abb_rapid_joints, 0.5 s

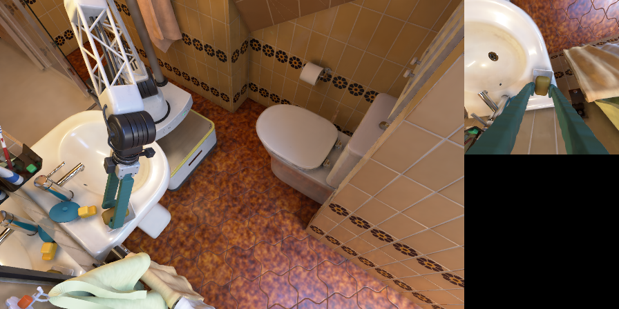R joints 33 12 107 -34 62 98, 534 -546 54, -21 -46 -87, 91 -41 0, 52. Torso joints 105. Camera 1056 -505 952, -31 37 -88, 81 58 -3
MoveAbsJ [32.7,11.9,106.6,-34.3,61.7,98.0], vmax, fine, tool0;
g_MoveTo 52.4;
Set_torso [105.0];

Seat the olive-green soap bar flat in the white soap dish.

MoveAbsJ [32.9,12.1,107.5,-34.6,60.4,98.8], vmax, fine, tool0;
g_MoveTo 40.4;
